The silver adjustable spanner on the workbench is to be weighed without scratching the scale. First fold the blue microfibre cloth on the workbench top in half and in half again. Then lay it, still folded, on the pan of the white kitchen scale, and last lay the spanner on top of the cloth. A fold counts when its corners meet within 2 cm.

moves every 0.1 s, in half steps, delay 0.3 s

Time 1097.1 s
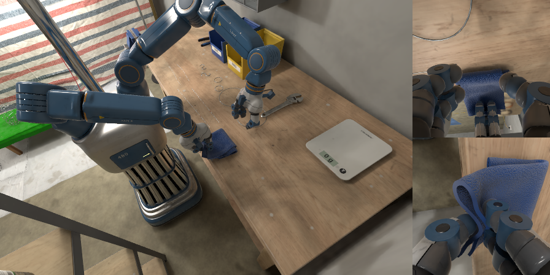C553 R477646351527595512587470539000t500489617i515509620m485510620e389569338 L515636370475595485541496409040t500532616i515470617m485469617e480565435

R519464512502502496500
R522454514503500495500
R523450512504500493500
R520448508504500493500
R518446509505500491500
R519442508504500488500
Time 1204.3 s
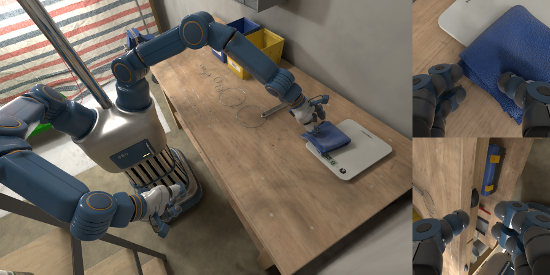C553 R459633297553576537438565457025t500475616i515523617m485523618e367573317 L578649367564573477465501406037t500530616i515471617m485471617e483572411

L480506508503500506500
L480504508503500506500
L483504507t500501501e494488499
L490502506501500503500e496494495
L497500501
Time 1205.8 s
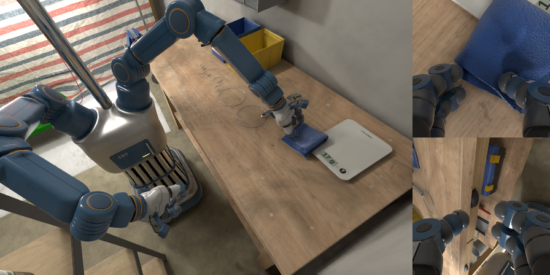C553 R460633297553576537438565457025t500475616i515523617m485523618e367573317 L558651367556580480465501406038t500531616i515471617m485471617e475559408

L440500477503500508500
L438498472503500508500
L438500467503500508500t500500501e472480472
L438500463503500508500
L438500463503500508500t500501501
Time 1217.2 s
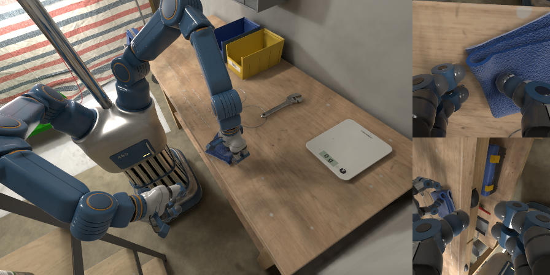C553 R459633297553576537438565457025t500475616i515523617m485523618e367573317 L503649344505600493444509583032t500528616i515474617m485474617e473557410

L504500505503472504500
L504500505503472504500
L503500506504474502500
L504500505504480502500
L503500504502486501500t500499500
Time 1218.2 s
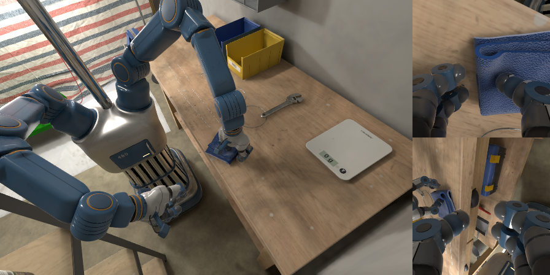C553 R460633297553576537438565457025t500475616i515523617m485523618e367573317 L504650346504600498421504561031t500528616i515474617m485474617e473557407

L496498503499500502500
L494498503i500505500m500505500
L495498504498500499500t500495500i500505500m500505500
L495498504497500496500t500495500i500505500m500505500
L494500503497500496500t500495500i500505500m500505500
L494498503t500495500i500506500m500506500
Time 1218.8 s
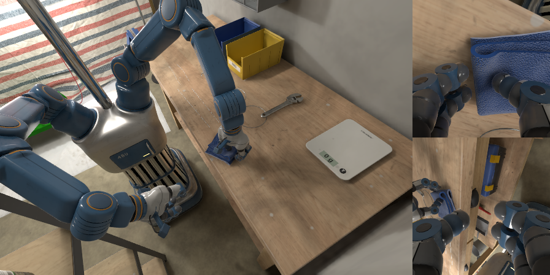C553 R460633297553576537438565457025t500475616i515523617m485523618e367573317 L503650346503600497421504561022t500523616i515478618m485478618e473556408

L495498504499500497500t500495500i500506500m500506500
L495500506497500496500t500495500i500507501m500506501
L493500505t500495500i500507502m500507502
L495498504499500497500t500495500i500508501m500508501
L499498502497500496500t500495500
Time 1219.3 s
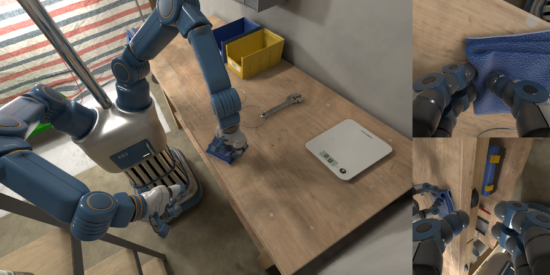C553 R460633297553576537438565457025t500475616i515523617m485523618e367573317 L502649347506600495421508561009t500516616i515485618m485485618e472554410

Lt500494500i500507498m500507498
L499500502498500499500t500494499
L499498502497500496500t500493499i500505498m500504498
hold
Lt500498498
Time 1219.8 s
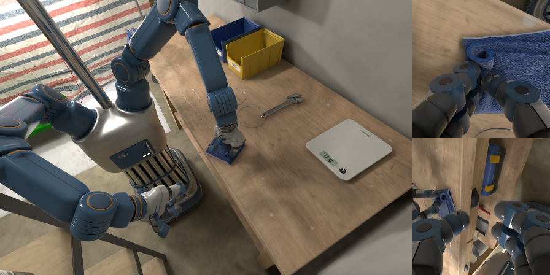C553 R459633297553576537438565457025t500475616i515523617m485523618e367573317 L501649348508599494421510560000t500511617i515491620m485491620e471553411

Lt500499498
Lt500498498i500499501m501500500
Lt500493497i500501500m501502499
Lt500489495i500503498m500505498
Lt500488494i500506497m500507496
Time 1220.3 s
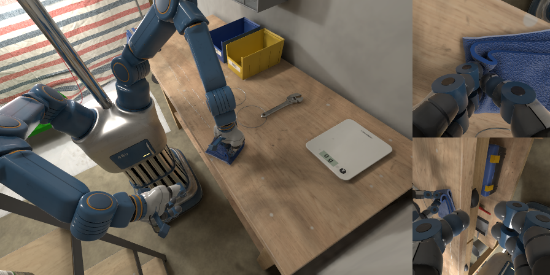C553 R460633297553576537438565457025t500475616i515523617m485523618e367573317 L501649348510599493421512560000t500510617i515493619m484491620e470552411

hold
L498498499m501508496
L498496499
L500492500
L499490502
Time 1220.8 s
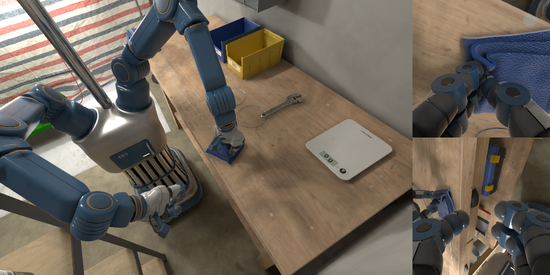C553 R459633297553576537438565457025t500475616i515523617m485523618e367573317 L501649348509599493421512560000t500504615i516493619m483490620e470552411

L499490502
L499488502
L502488501
L500490500
L500494500
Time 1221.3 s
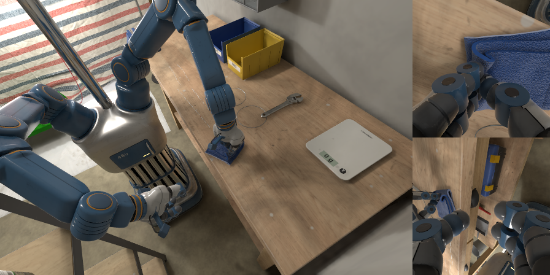C553 R459633297553576537438565457025t500475616i515523617m485523618e367573317 L501647348510599493421512560000t500504615i516494619m483491620e469551412

L500496500
hold
hold
L498500499
L496500498
L494498495
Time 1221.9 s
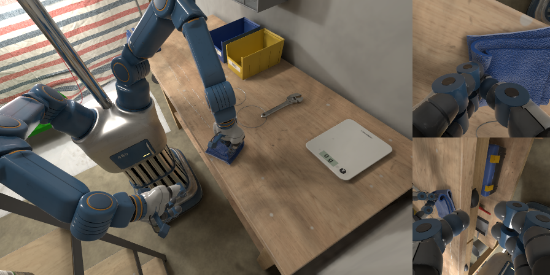C553 R460633297553576537438565457025t500475616i515523617m485523618e367573317 L501645348510599493421512560000t500503615i516494619m483491620e469551412

L494498495
L494500495
L494500495
L495500493
L495498493
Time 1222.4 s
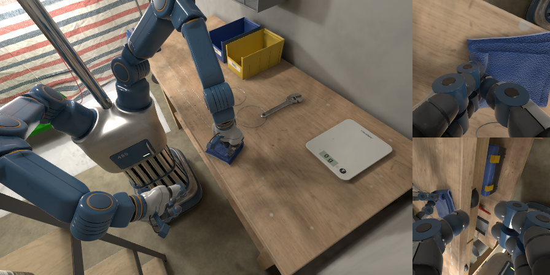C553 R459633297553576537438565457025t500475616i515523617m485523618e367573317 L500645346510599493421512560000t500503615i516494619m483491620e469551411

L496498495
hold
L498500499
hold
hold
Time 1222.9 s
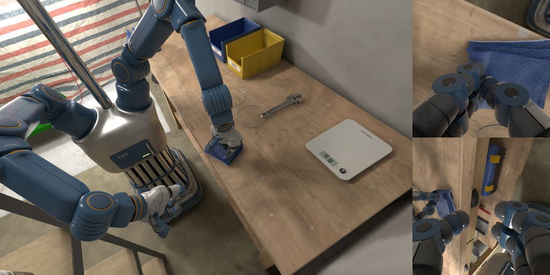C553 R459633297553576537438565457025t500475616i515523617m485523618e367573317 L499645345509599493421512560000t500503615i516494619m483491620e469551410

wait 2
R502502505505502503500t500496500i500504500m500504500
R503504511512506507500t500490500i500509500m500509500
R506506514519510510500t500489500i500511500m500511500
R507508517523512512500
R508510520527512514500
R508508520528514515500
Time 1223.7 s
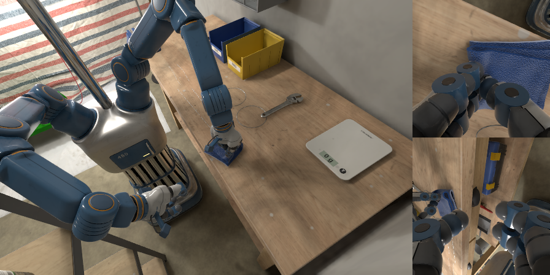C553 R460634299552575540434565463034t500471616i515528617m485527618e369575317 L499645345510599493421512560000t500503615i516494619m483491620e469551410

R508510520529514513500
R507510522529514513500
R507508522528514515500
R508508523528516515500
R509510521529516513500
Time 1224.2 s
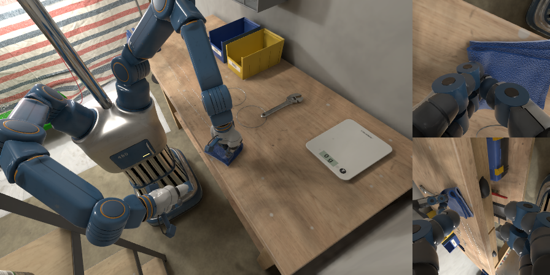C553 R462637304548570553423562489047t500464616i515535617m485534618e374581318 L499645345510599493421512560000t500503615i516494619m483491620e469551410

R508510520527514512500
R508510520527514514500
R508508523528514515500
R508510523529514513500e503530495
R508510520529514513500
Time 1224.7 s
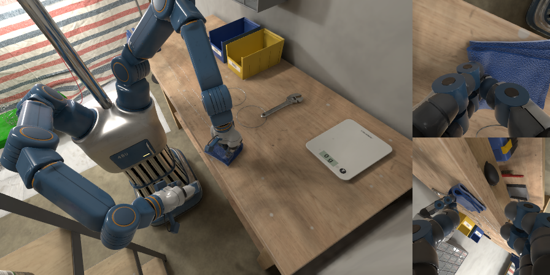C553 R464639309548560564415551516048t500464616i515535617m485535618e377588318 L499645345510599493421512560000t500503615i516494619m483491620e469551410

R506510519528514515500
R507508522528514515500
R508510523529514513500
R508510520529516513500
R508510520529516513500
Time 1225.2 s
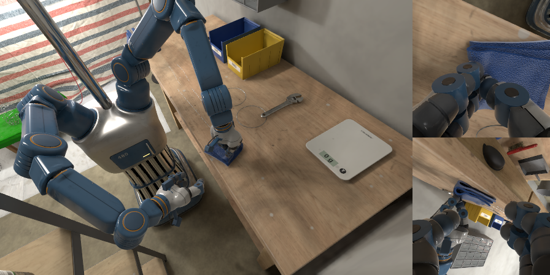C553 R467642315549549572413531538048t500464616i515535617m485535618e378594317 L499645345510599493421512560000t500503615i516494619m483491620e469551410

R507510522528514515500
R508510523527514514500
R510510523527514514500
R516514526527514512500
R520516531526514511500
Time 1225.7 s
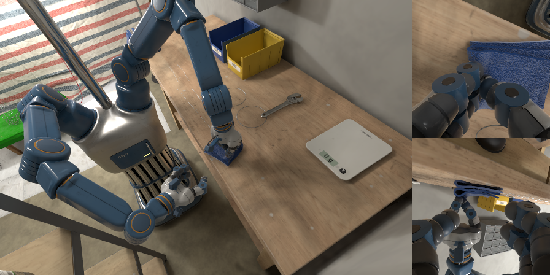C553 R469645321554535576417506556048t500464616i515535617m485535618e378598316 L499645345510599493421512560000t500503615i516494619m483491620e469551410

R526516532519510510500
R531516532512506507500
R532516530505504503500
R532514526502502501500
R529512522
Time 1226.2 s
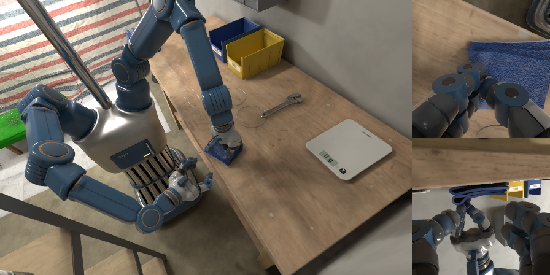C553 R475649328560524577425484564048t500464616i515535617m485535618e380603317 L499645345510599493421512560000t500503615i516494619m483491620e469551410

R524512519
R514506512
hold
hold
hold
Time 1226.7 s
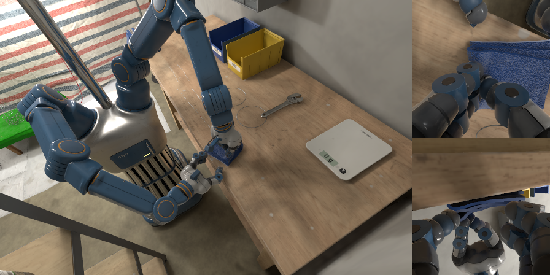C553 R482653335560524576425482564048t500464616i515535617m485535618e386607322 L499645345509599493421512560000t500503615i516494619m483491620e469551410

R502500505
R503502508
R503502511
R505502512
R506500510
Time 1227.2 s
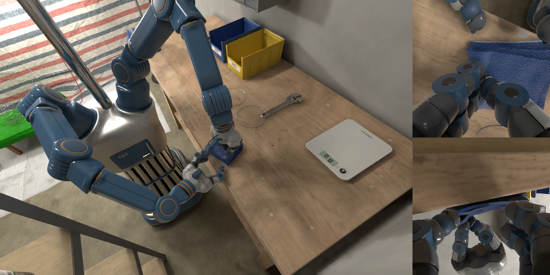C553 R483653335560524576425483564048t500464616i515535617m485535618e386607322 L499645345510599493421512560000t500503615i516494619m483491620e469551410

R503500508
R502500505
hold
hold
L497498496
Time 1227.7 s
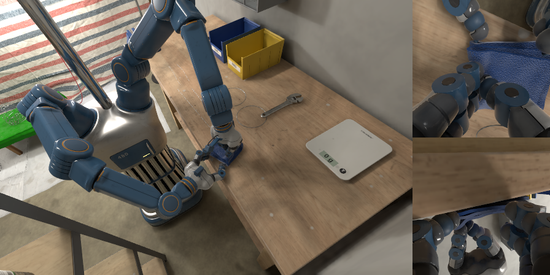C553 R484654338560524576425483564048t500464616i515535617m485535618e387607323 L499645345510599493421512560000t500503615i516494619m483491620e469551410

L497498494
L495500493
L495500493
L497500494
L497498494
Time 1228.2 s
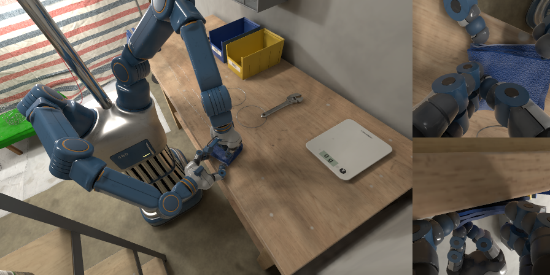C553 R484654338560524576425482564048t500464616i515535617m485535618e387607323 L498645344509599493421512560000t500503615i516494619m483491620e469551409

L496498495
hold
L498500499
hold
hold
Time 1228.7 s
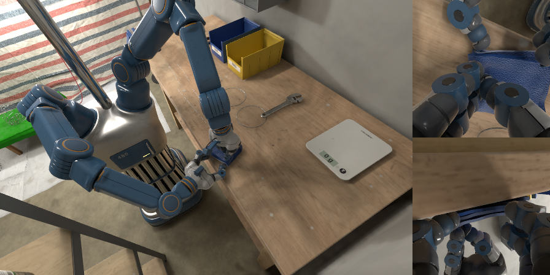C553 R484654338560524576425483564048t500464616i515535617m485535618e387607323 L497645342510599493421512560000t500503615i516494619m483491620e469552408

hold
L498498499
L496498498
L496498495
L496498495
L497498494
L496498495
L496498495
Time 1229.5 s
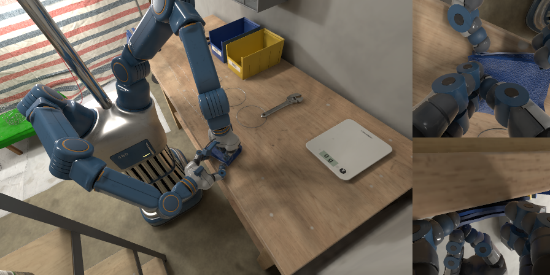C553 R484654338560524576425482564048t500464616i515535617m485535618e387607323 L497645341510599493421512560000t500503615i516494619m483492620e469552408

L496498495
hold
hold
hold
L506498510
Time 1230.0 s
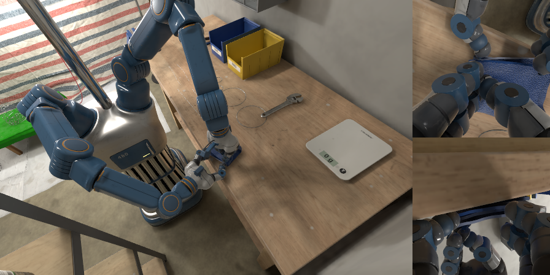C553 R484654338560524576425482564048t500464616i515535617m485535618e387607323 L496645340510599493421512560000t500503615i516494619m483492619e469552407

L514494521
L518492525
L516488525
L514484521
L511478517
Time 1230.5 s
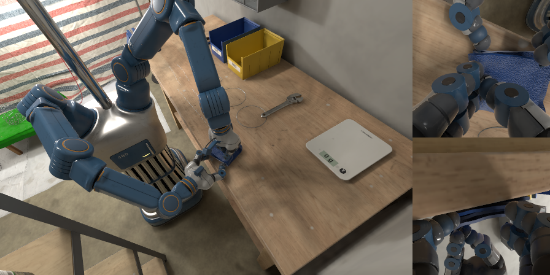C553 R484654338560524576425482564048t500464616i515535617m485535618e387607323 L498644343510599493421512560000t500503615i516494619m483492619e469551409

L510476515
L508478511
L503488506
hold
hold
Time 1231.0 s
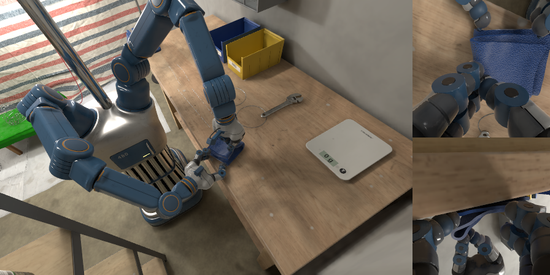C553 R484654338560524576425483564048t500464616i515535617m485535618e387607323 L502639347510599493421512560000t500502614i516494619m483493619e467549414

Lt500498497i499504498m501504498
Lt500499497
Lt500498497
R495498497t500496500i500504500m500504500 Lt500498498i499503499m501503499
R487498486t500490500i500510500m500510500 Lt500507501i499494501m501495501
R479494475t500485500i500515500m500515500 L498500499t500516502i499487500m501486500
